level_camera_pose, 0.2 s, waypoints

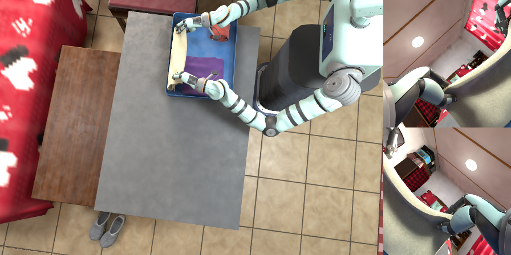R -58 1104 568, -70 70 -13, -70 -71 -7, 6, tips 13 25 105, 16 43 106, 4 43 105. L -72 1103 357, -67 70 24, 68 71 -18, 5, tips 13 -26 105, 18 -44 106, 3 -43 106. Base. Camera 2034, 0 99 12, 100 0 0
R485776392430570487430429493006t500500500i500500500m500500500 L482776339433570524568571482005t500500500i500500500m500500500 B500500500

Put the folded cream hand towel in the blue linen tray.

R486778392430570487430429492000t501516495i500489496m500497498 L483777339433570524568571482000t501484495i499513495m501505498
